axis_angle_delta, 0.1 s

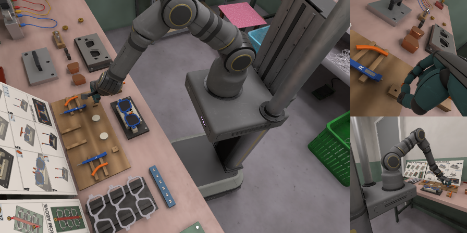R 539 -129 846, 26 4 -97, 13 -99 0, 0, tips 15 31 91, 16 45 92, 6 37 54. Base. Camera 461 498 1580, -23 -52 -82, -95 29 9

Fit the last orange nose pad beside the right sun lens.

position: -3.7 2.3 3.0; rotation: -0.06 0.22 -0.97 0.5; thumb: 0.1 0.4 -0.2; index: 0.1 -0.5 -0.3; middle: 0.0 0.0 0.0
base: 0.0 0.0 0.0
